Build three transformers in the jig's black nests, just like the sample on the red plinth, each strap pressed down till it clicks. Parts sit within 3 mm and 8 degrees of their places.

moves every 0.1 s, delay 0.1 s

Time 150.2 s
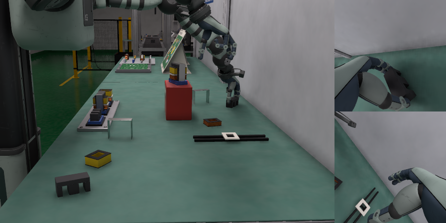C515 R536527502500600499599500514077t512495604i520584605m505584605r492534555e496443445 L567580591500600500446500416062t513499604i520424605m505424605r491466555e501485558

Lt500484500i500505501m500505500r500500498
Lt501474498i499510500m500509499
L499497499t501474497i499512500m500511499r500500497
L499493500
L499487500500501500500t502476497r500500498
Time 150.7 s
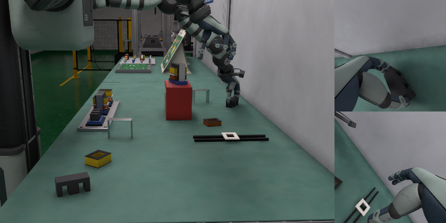C515 R536527502500600499599500514077t512495604i520584605m505584605r492534555e496443445 L567580590500600500446500416060t512496605i520424605m506423605r492466553e501485558

L496477500500505500500i499513500r500500498
L490468500500511500500r500500498
L477463503501518500500
L462466506500523500500r500499498
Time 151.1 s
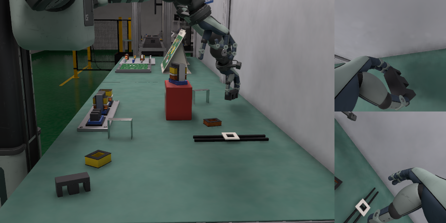C515 R536527502500600499599500514077t512495604i520584605m505584605r492534555e496443445 L565570591500600500437500422060t513496604i520424605m506423605r492466550e500475561

L449475509500526500500
L441485510500529500500
L438491510499531501500r500499498
L439493509499531501500
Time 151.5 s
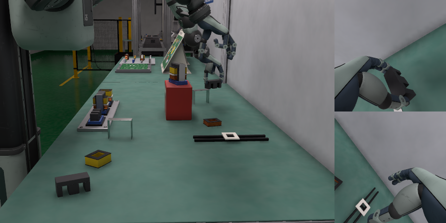C515 R536527502500600499599500514077t512495604i520584605m505584605r492534555e496443445 L543562595500600501412500452060t513496604i520424605m506423605r491465549e489453575

L443494507499531500500
L445494506500532500500
L445493504500532500500
L445492502500532500500
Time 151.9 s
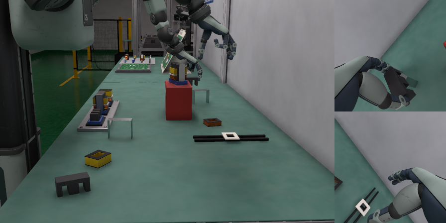C515 R536527502500600499599500514077t513495604i520584605m505584605r492534555e496443444 L520559598500600500400500495060t513496604i520424605m506423605r491464547e473447590

L445492498500532500500
L444492495500532500500
L444492492500532501500
L444492490500532501500
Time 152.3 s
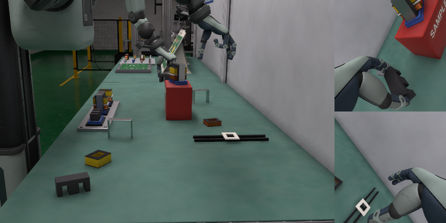C515 R536527502500600499599500514077t512495604i520584605m505584605r492534555e496443444 L497556597501600500408501539060t513496604i520424605m506423605r491464547e462444597

L444493489500533501500
L444494489500532501500
L442494487500532501500
L440494486500532501500
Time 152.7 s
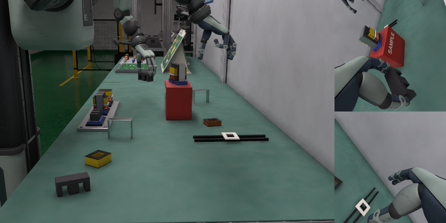C515 R536527502500600499599500514077t512495604i520584605m505584605r492534555e496443444 L475554592501600500435500576060t513496604i520424605m506423605r491464547e459442597

L439494484500532501500
L439494482500530501500
L443498483500527501500
L450505485500523501500
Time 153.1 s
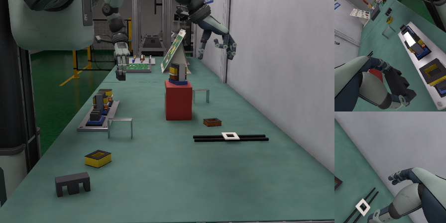C515 R536527502500600499599500514077t513495604i520584605m505584605r492534555e496443444 L450552585501600500473500596060t513496604i520424605m506423605r491464547e464443595

L465514489500517502500
L480519494500511501500
L492517498500506501500
L497511499
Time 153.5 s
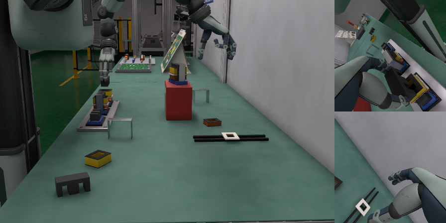C515 R536527502500600499599500514077t513495604i520584605m505584605r492534555e496443444 L438558582501600500494500600060t513496604i520424605m506423605r491464547e468450597

hold
L499500498
hold
L499499499
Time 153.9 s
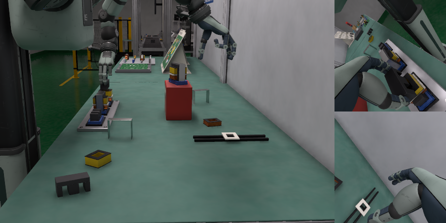C515 R536527502500600499599500514077t513495604i520584605m505584605r492534555e496443444 L438560582500600500495500600060t513496604i520424605m506423605r491464547e468453598

hold
L499500500501500499500
L499502500501500498500
L499503499
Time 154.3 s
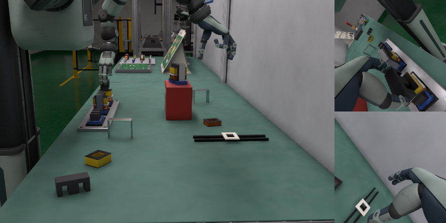C515 R536527502500600499599500514077t513495604i520584605m505584605r492534555e496443444 L438560582500600500495500600060t513496604i520424605m506423605r491464547e468453598

L500504499
L500504499
L499505499
L498505499
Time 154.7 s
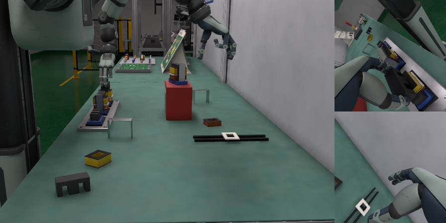C515 R536527502500600499599500514077t513495604i520584605m505584605r492534555e496443444 L439563582501600501495500600060t513496604i520424605m506423605r491464547e467455599

L498505499
L498504499
L499504499
L499505498
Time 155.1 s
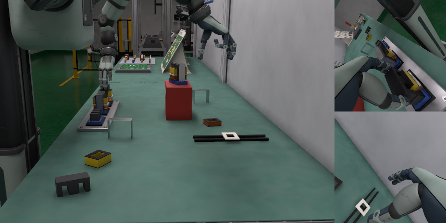C515 R536527502500600499599500514077t512495604i520584605m505584605r492534555e496443444 L438565582501600501495499600060t513496604i520424605m506423605r491464547e466457601

L500504498
L499502499
hold
hold
Le496498501
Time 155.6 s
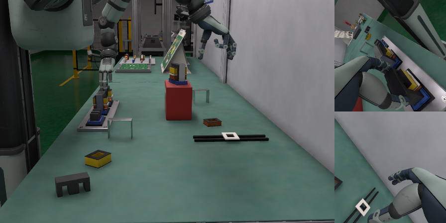C515 R536527502500600499599500514077t512495604i520584605m505584605r492534555e496443444 L438567582501600500495500600060t513496604i520424605m506423605r491464547e466458602

Le492495503
Le488493504
Le487492504
R501502496500498500500 L499500499t500488500i500506501m500506500
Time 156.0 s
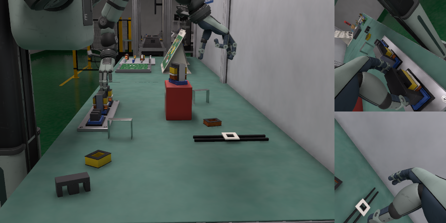C515 R536527502500600499599500514077t512495604i520584605m505584605r492534555e496443444 L438567582501600500495500600060t513496604i519424605m506423605r491464547e463456603

R505506492500493500500 L500501500t500501500i500501500m500501500
R509512488500488500500 Li500499500m500499500
R511515485501485500500
R512516485501484500500 L499500499t501500500i500499500m500499500
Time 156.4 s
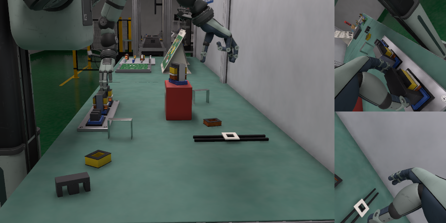C515 R538530500500600499597500523077t513495604i520584605m505584605r492534555e498445440 L438567582501600500495500600063t513498604i520422605m506422605r491464547e461455603

R511516486500483500500 L499498499t500501500i500499500m500499500
R509515488500482499500 L498495499t500505500i500495500m500495500
R507516488501482500500 L499494499t499510500i500492500m500492500r500501504
R506517489501483500500 L499488499500499500500i500495500
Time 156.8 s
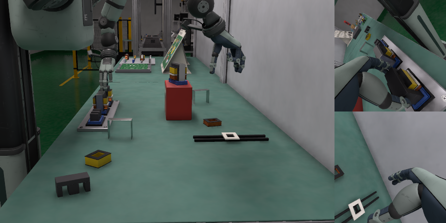C515 R543537494500600499589500546077t512495604i520584605m505584605r492534555e500450428 L438566582501600501495500600067t513499604i520420605m506420605r491464547e461455603

R506518490500483500500 L499478499499498500500t500504500i500498500m500497500r500500505
R505518492500483500500 L500466499499495500500i500501500r500501505
R504518493501483500500 L504456499500491500500
R503518494501482500500 L513451497500488500500
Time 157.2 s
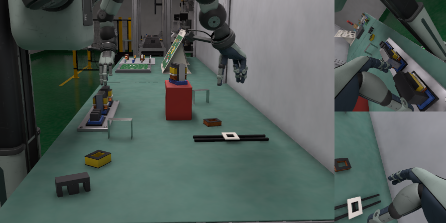C515 R546544491500600499574500567077t512495604i520584605m505584605r492534555e502456422 L439558582501600500492500600081t513507604i520414605m506414605r492465553e462448599

R502518494500482500500e504518494 L527452494500485500500r500500501
R502518495500483500500 L542460492500483500500
R501519497501483500500 L555472491500482500500
R500520499501483500500 L560482487500482500500
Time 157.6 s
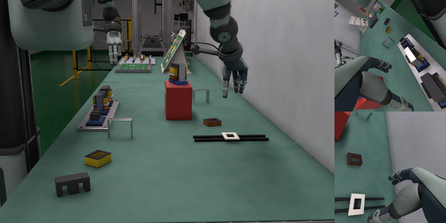C515 R548552489500600499555500583077t512495604i520584605m505584605r492534555e503463419 L449539581501600501472500596080t513507604i520415605m506414605r492466555e461431585

R500521499500483500500 L560488481500481499500
R500521499500483500500 L557490475500480499500e509491476
R499521499500483500500 L555491470499479499500
R498522499500483500500 L553492466499479500500
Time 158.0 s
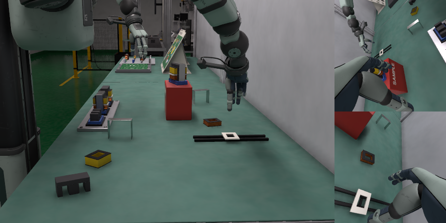C515 R548561488500600500533500595077t512495604i520584605m505584605r492534555e505470421 L475533574501600501447499585080t513507604i520415605m506414605r492466555e462424574

R498524499500483500500 L551493464500479500500
R499525499500483500500 L550494463500479499500
R499527499500483500500 L550494462500478499500
R499524499500487500500 L549495461500478499500
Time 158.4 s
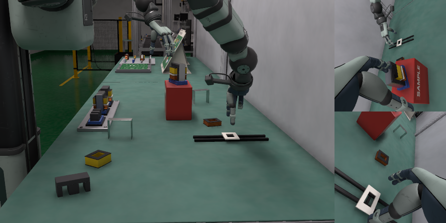C515 R548571488500600500508500600077t512495604i520584605m505584605r492534555e507478427 L497530560500600501424499565080t513507604i520415605m506414605r492466555e468421559

R498518499500494500500 L548497460500478499500
R498510498 L547498458500479499500e503506442
R498503499500500499500 L546496457500479499500e494503457
L546499459500479499500e496503472
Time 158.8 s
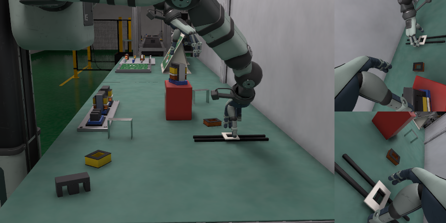C515 R548579488499600500496500600077t512495604i520584605m505584605r492534555e508485431 L517529544499600501408499539080t513507604i520415605m506414605r492466555e471423534

L544509461500479499500e507510484
L538526468500480499500e523520496
L527544480500480499500e538531507
L514558490499481499500e546541514
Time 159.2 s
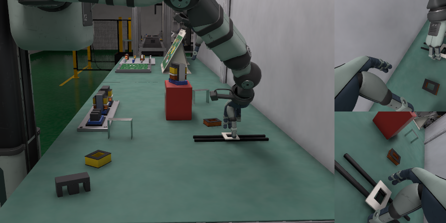C515 R548579488500600500496500600077t513495604i520584605m505584605r492534555e508485431 L535533528499600501401499511080t513507604i520415605m506414605r492466555e473426526

L504565497500482499500e546550514
L498564500500483499500e542557511
L496558501500485499500e533555502
L496550501500488500500e524550499
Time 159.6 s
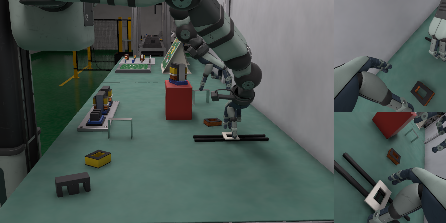C515 R548580488500600500496500600077t512495604i520584605m505584605r492534555e508485431 L540558525500600500401500485080t513507604i520415605m506414605r492466555e491445531

L497541501501491500500e518544503
L498530501501494500500e512534504
L499520501
L499511501500499499500
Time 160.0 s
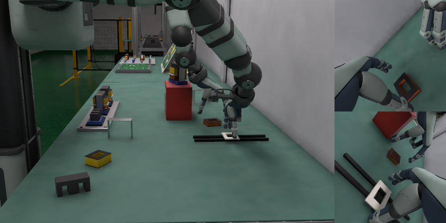C515 R548579488500600500496500600077t512495604i520584605m505584605r492534555e508485431 L539576525499600500404500471080t513507604i520415605m506414605r492466555e499462532

hold
hold
hold
hold
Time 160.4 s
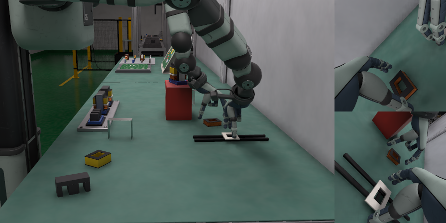C515 R548579488500600500496500600077t512495604i520584605m505584605r492534555e508485431 L539579525500600500405500470080t513507604i520415605m506414605r492466555e499465531

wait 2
R498499501 L500500501
hold
R499499501
L498499501
hold
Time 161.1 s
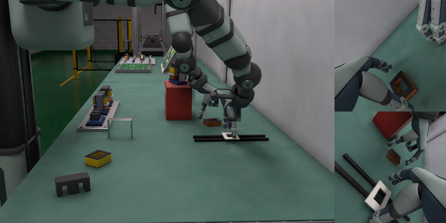C515 R548579488500600500496500600077t512495604i520584605m505584605r492534555e508485431 L539579526500600500405500470080t513507604i520415605m506414605r492466555e499465532

hold
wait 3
R498504500500499500500t500504500i500497500m500497500 L499506500t500496500i500504500m500503500
R498509500t500507500i500493500m500493500 L498512500t500493500i500507500m500506500
R498510501t500510500i500491500m500490500 L498512500t500490500i500510500m500509500
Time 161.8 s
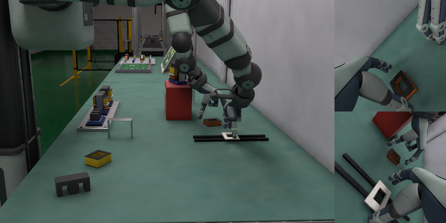C515 R548580488500600500496500600075t513496605i520583606m505584605r492534555e508486431 L539580526500600500405500470078t513506605i520416605m506415605r492466555e500466532

R500506501t500511500i500490500m500489500 L499507500t500490500i500510500m500511500
Rt500502500i499500500m500499500 Lt499489500i500510500m500511500
Rt500506500i500498500m500497500r500500499 L498501500t499489500i500511500m500511500
Rt500507500i500497500m500497500r500500497 Lt500490500i500504500m500510500
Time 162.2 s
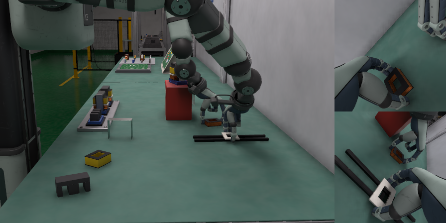C515 R548583489500600500495500600055t513506605i520573606m505573605r492534555e507489432 L539583526500600500405500470054t513494605i520429605m506427605r492466555e500469531

Lt500502500i500499500m500505500
Rt500506500i500496500m500496500 L499499500t501493499i500504499m499503499
R499498500t500507500m500496499r500500498 Lt501484498i499509499m499506498r500500498
R499494500r500500498 Lt502475495i499512498m499510497
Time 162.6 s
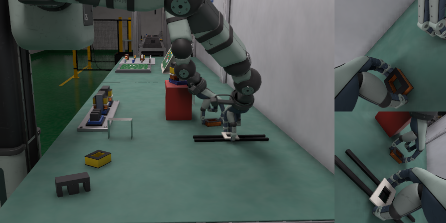C515 R548583488500600500495500600053t513507605i520573606m505573606r492534552e507489432 L539583526500600500405500470048t513492605i520432605m506432606r492466555e500469531

R499489500r500500498 L499497500i499511499r500500497
R498485500r500501498 L498493500t501475495i499513498m500512497
R498483500 L498488501t501476495r500500498
R498483500 L499479501500497500500r500500498
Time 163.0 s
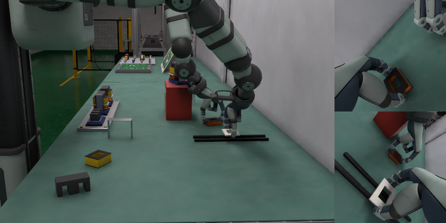C515 R548580488500600500495500600053t512508605i520573606m505573605r492534550e508485431 L539583526500600500405500470045t513489604i520432605m505432605r492466552e500468531

R498483501 L499469502500493500500
R498483501t501507500r500501499 L496461504500490500500r500500498
R499484500 L493460505500490500500
R499490500 L492467505500491500500r500499498
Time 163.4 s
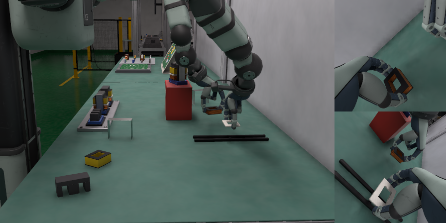C515 R548573489500600500495500600053t513508605i520573606m505573605r492535549e508480430 L538571526500600500407500462045t512489604i520432605m505432605r492466550e498458532

L493477505500494500500
L495488504500497500500
R499500500 Lr500499498
L499499500
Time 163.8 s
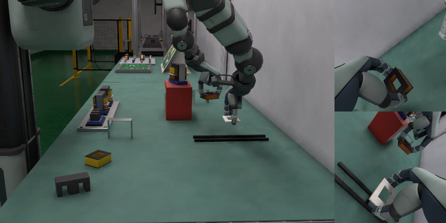C515 R548570489500600500495500600053t513508605i520573606m505572605r492536548e507478430 L536561528500600500411500454045t512489604i520432605m505432605r492465548e494450532

hold
hold
hold
B498501498
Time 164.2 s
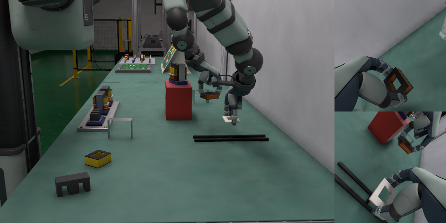C515 R548571489500600500495500600053t513508605i520573606m505572605r492536548e507478430 L536561528500600500411500454045t512489604i520432605m505432605r492464547e494449532

B490503491
B480507481
L496497500500500500500 B469511470
B459515461
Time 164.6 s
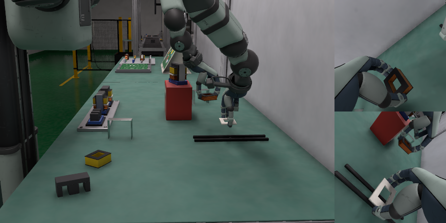C515 R543571485499600500499500600053t513508605i520573606m505572605r492536548e502478428 L533561525500600500410500457045t512489604i520432605m505432605r492464547e491449531

B450519453
B444522447
L499500502 B440524442
B437525439
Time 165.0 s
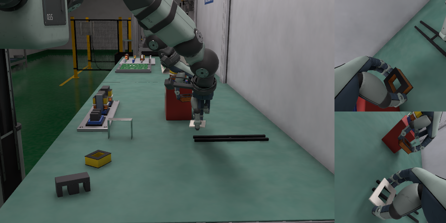C515 R519570474500600500513500599053t513508605i520573606m505572605r492536548e473477424 L514560515500600500404500470045t512489604i520432605m505432605r492464547e476449528

B436525437
B437525438
B440524441
B444522446
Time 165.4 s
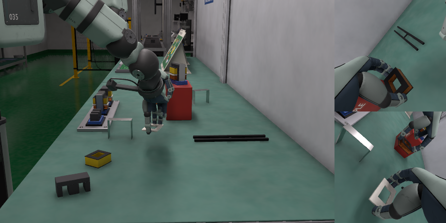C515 R488570466500600500531500595053t513508605i520573606m505572605r492536548e434478424 L490561507500600500401500488045t512489604i520432605m505432605r492464547e456449526

B450519452
B458516460
B467513468
B477508478
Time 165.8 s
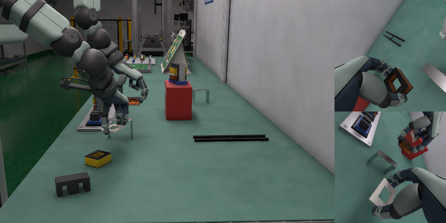C515 R464570464500600500543500590053t513508605i520573606m505572605r492536548e403478430 L472561504500600500400500501045t512489604i520432605m505432605r492464547e439450527

B488504488
hold
hold
Lt500476495
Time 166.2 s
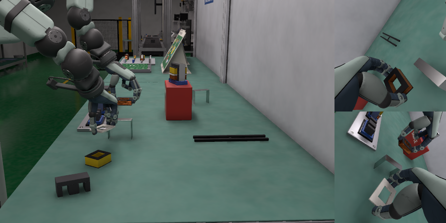C515 R459571463500600500546500589053t513508605i520573606m505572605r492536548e394478433 L468561503500600500400500504045t512489604i520432605m505432605r492464547e434450528

hold
hold
hold
hold
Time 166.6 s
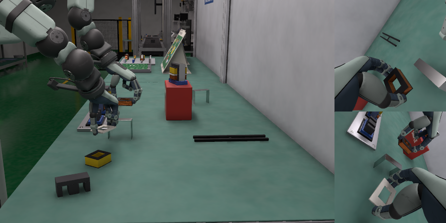C515 R459570463500600500546500589053t513508605i520573606m505572605r492536548e394478432 L468561503500600500400500504045t511489604i520433605m505432605r492464547e434449528

hold
Rt499507499
hold
L497498502
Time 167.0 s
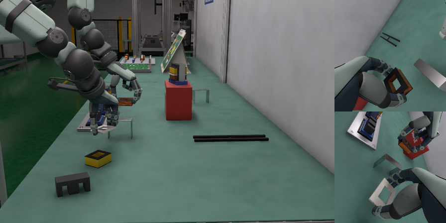C515 R459571463500600500546500589052t513508605i520573606m505573605r492536548e394478432 L468561503500600500400500504045t511489604i520433605m505432605r492464547e434450528

L492497505t503476495
L485497509500499500500
L477497515500498500500
L470497519500497500500
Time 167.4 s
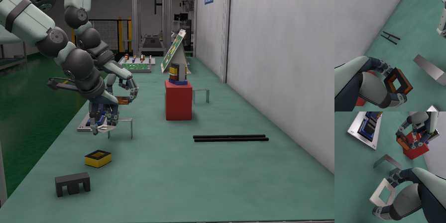C515 R459571463500600500546500589052t512508604i520573606m505573605r492536548e394478432 L464560506500600500400500503045t512489604i520433605m505432605r492464547e433448528

L462497522500496500500
L459498523500496500500e497505494
Rt501507500i499497500 L461504523500496500500e503514493
L469512521500496500500e508525492
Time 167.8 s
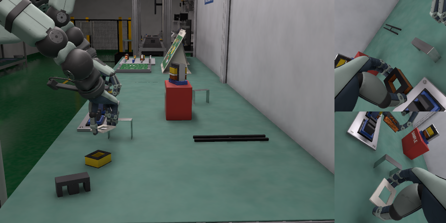C515 R459570463500600500546500589052t512508604i520573606m505573605r492536548e394478432 L449560514500600500400500498045t512489604i520433605m505432605r492464547e430447525

L481518514e511531493
L490520507e513532497
L496516503500499500500e510523499
L498510501
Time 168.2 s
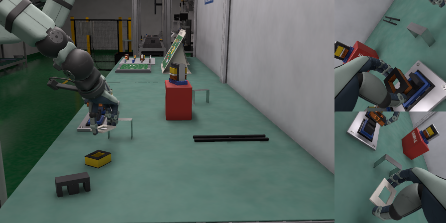C515 R459571463500600500546500589052t513508604i519573606m505573605r492536548e394478432 L442567519500600500400500495045t512489604i520433605m505432605r492464547e434458522

hold
L498500501
hold
hold
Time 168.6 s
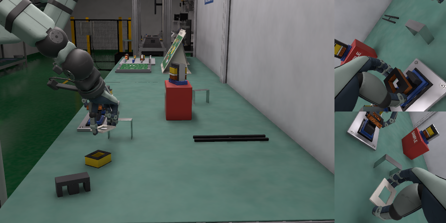C515 R459571463500600500546500589052t513508604i519573606m505573605r492536548e394478432 L442569519500600500400500495045t512489604i520433605m505432605r492464547e435462522

L500500501
L500502501
L499503501499500500500
L499504501
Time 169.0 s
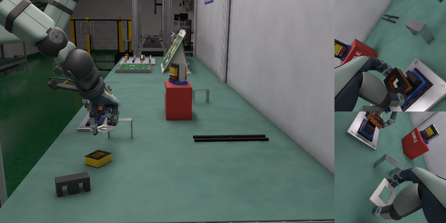C515 R459571463500600500546500589052t513508604i519573606m505573605r492536548e394478432 L442569519500600500400500495045t512489604i520433605m505432605r492464547e435462522

L499505501
L499505501
L499505501
L499505500
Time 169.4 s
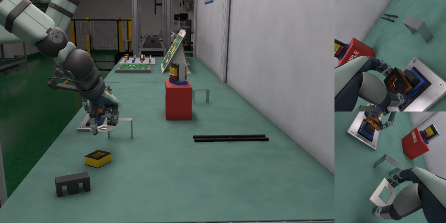C515 R459571463500600500546500589052t513508604i519573606m505573605r492536548e394478432 L442572519500600499400500495045t512489604i520433605m505432605r492464547e435464521

L499505500
L499504501
L499504501
L499505501
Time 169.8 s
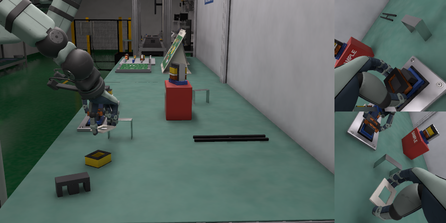C515 R459571463500600500546500589052t513508604i519573606m505573605r492536548e394478432 L442574519500600499400500495045t512489604i520433605m505432605r492464547e435467520

L499505501
L499505501
L499504501
L499502501
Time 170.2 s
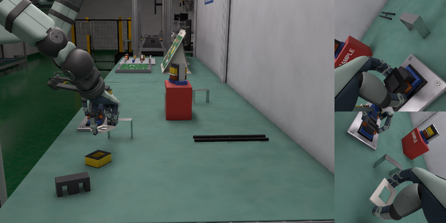C515 R459571463500600500546500589052t513508604i519573606m505573605r492536548e394478432 L442576519500600499400500495045t512489604i520433605m505432605r492464547e436469520

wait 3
Lt502477496
L499501501t501489499i500506500m500506499e506502505
R498499502 Lt500501500i500499500m500500501e507504506
R493498508500503500500 Lm500499500
